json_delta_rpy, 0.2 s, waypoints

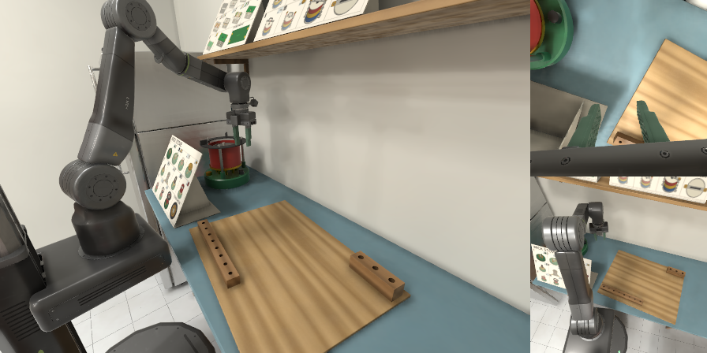R 579 19 275, 0 1 -100, 25 -97 -1, 45. Base. Camera -14 -732 520, 63 67 -39, 72 -70 -4

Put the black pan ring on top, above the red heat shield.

{"arm": {"position": {"x": -32.5, "y": -45.7, "z": -3.7}, "rotation": {"roll": -0.3, "pitch": 0.2, "yaw": 0.0}}}
